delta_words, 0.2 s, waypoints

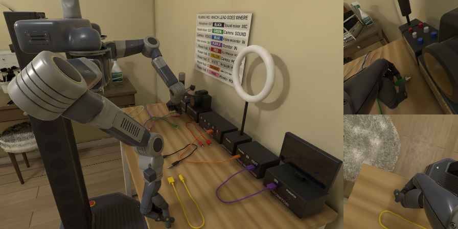R -3 542 423, 69 71 -16, -72 64 -25, 0, tips 30 55 118, 19 39 120, 6 45 63, -10 43 56, -22 42 51. L 45 539 1164, 24 97 11, 42 0 -91, 2, tips 18 -34 106, 19 -57 108, 6 -45 62, -10 -43 56, -22 -42 51. Base. Camera 567, 0 43 91, 100 0 0

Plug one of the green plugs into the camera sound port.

R right 0t492522486i506476482m500500500r499500499l501500501 L right 18 down 1 away 6 close 2t500496498i501506497m500500500r500500500l501501501 B500500500
